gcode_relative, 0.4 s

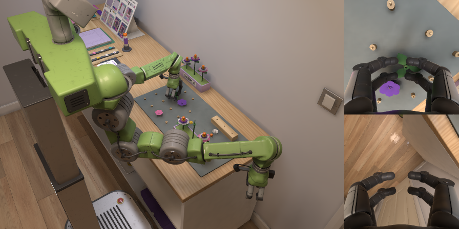R 444 -553 165, 0 0 -100, 72 69 0, 24, tips 19 -20 130, 18 20 131, -18 20 130, -18 -20 130. L 618 212 18, 0 0 -100, 88 48 0, 14, tips 18 16 130, 18 -14 130, -18 -15 131, -18 14 131. Base. Camera -178 -898 1180, 42 59 -69, 82 -57 0

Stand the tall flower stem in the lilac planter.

T2 G91 G1 X0.5 Y0.2 Z9.6 A0.0 B0.0 C0.0 S0.0
